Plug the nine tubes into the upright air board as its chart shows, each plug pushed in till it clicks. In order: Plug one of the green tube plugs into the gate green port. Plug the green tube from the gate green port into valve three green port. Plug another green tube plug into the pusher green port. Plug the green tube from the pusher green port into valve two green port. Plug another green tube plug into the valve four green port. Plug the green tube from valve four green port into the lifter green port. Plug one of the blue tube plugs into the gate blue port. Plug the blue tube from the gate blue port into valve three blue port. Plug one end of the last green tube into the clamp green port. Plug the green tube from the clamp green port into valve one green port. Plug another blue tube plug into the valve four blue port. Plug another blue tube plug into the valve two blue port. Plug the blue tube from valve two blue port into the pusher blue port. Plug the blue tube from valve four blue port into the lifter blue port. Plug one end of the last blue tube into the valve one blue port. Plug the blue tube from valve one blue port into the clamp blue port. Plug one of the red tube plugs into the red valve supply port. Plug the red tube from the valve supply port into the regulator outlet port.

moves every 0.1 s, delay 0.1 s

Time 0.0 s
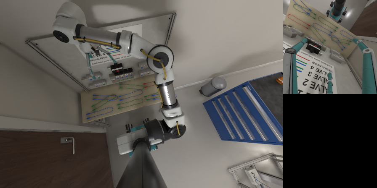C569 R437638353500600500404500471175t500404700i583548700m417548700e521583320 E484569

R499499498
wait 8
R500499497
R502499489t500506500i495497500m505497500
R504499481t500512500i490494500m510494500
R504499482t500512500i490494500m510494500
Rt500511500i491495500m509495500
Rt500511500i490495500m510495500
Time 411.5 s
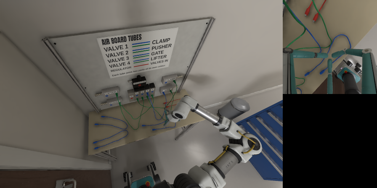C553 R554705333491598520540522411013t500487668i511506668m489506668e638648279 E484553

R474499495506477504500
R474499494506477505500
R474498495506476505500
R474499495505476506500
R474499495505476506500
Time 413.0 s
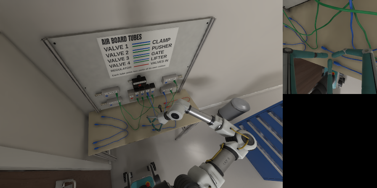C553 R520704327450587507586550489013t500487668i511506668m489506668e635649284 E484553

hold
hold
hold
hold
R492510499
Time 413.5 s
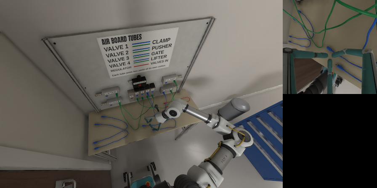C553 R515704326445584500584555501013t500487668i511506668m489506668e633649286 E484553

R484522499500499499500
R477532499499499499500
R476532499
R483523498
R490512498
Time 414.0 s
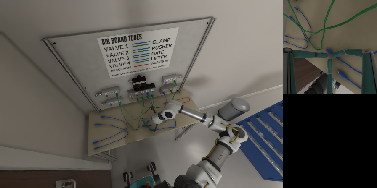C553 R509713326446584498584554501013t500487668i511506668m489506668e629650291 E484553

hold
hold
hold
hold
R499500499t500495500i504503500m495503500
R498501499
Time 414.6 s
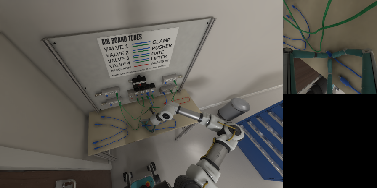C553 R507716326446584499584554501013t500487668i511507668m489506668e628651293 E484553

R496504499m496502499
R494506498
R493508498
R494508498
R495505499
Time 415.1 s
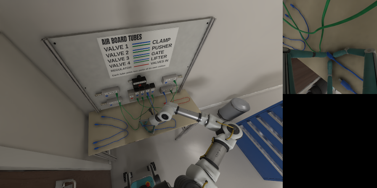C553 R505719326446584498584554501023t500482668i515509668m485509667e627651294 E484553

Ri501500500
R498501499
hold
Ri502501502m499501502
Ri502502502
Rt500505500i497499502m504499502
Ri496499501m504499501
Rt500505500i496498501m504498501
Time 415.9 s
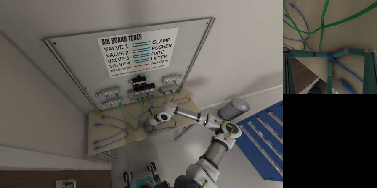C553 R504719326446584499584554501021t500483668i515508667m485508667e626651296 E484553

Rt500501500i496498500m505498500
Ri499500500m500501500
R500501499t500503498i497499498m503499498
Rt500505497i495498497m504498497
Rm505497497
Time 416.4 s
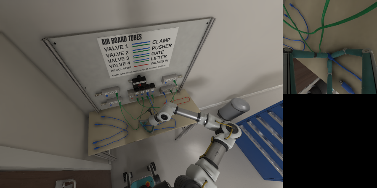C553 R504719326446584499584554501013t500487668i511506667m488506667e626652295 E484553

Rt500503499
hold
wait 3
Rt500501501m506499497
hold
hold
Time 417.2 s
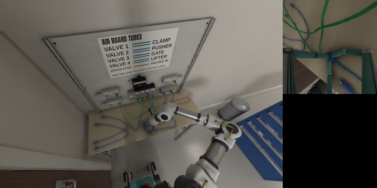C553 R504719326446584499584554501011t500489665i511505667m489505667e626652295 E484553

Rt500500501i494499497
R499500499
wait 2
Rt500501501i492499496m508498496
hold
Rt500502500i490498495m509497495
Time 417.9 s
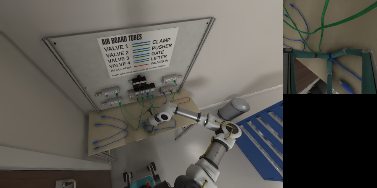C553 R504719326446584499584554501011t500490666i511505667m489505667e626652295 E484553

Rt500503499i490498494m510497494
Ri489497494m511497494
hold
R500497499
R500491498
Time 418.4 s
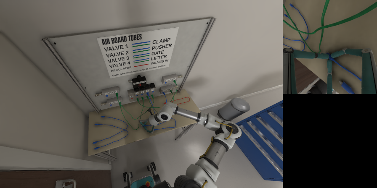C553 R504719326446584499584554501010t500490665i511505667m489505667e626652295 E484553

R500484498i488498493m512497493e502494497
R499476498t500501500e502491497
R500472498499503500500
R501471497496506500500m511497494
R504472496494511501500t500500501
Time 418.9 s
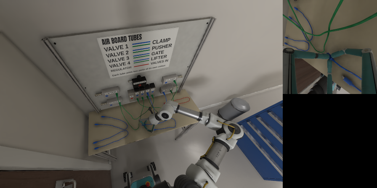C553 R505712326446584499584554500009t500491665i511505667m489505667e627649295 E484553

R506474495491515502500
R507475494489519503500m512497493
R507476493489520504500
R508477493489521505500i488499493
R509476494489521505500
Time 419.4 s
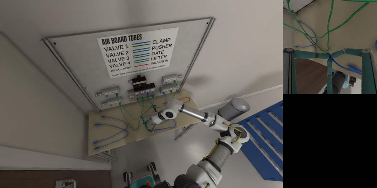C553 R507702324443582501579555473010t500491666i511505667m489505667e630648290 E484553

R512473498489521506500
R515469502490521507500m512498493
R519464508490521508500
R522459512491521508500
R524458516492521509500
